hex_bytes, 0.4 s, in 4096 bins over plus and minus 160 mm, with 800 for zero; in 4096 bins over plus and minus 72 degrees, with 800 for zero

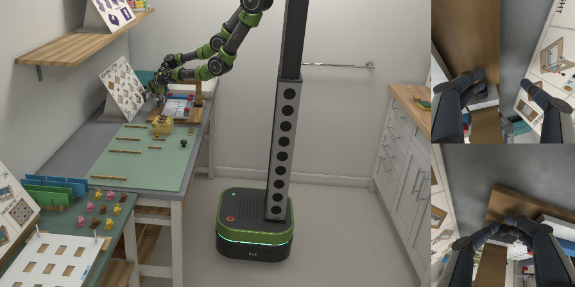R -315 901 2358, 3 88 -47, 93 15 35, 10, tips 0 -14 146, 12 11 145, -12 15 147. L -352 893 2238, -23 93 29, -96 -26 10, 60, tips 0 39 145, 12 -37 147, -12 -38 147. Base. Camera 949, 1 46 89, 100 -3 0

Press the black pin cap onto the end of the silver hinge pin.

7FD7FD806800800800F138008008008008147FD80080C7FE80080080080080080085D800800800800800800800800800800800800
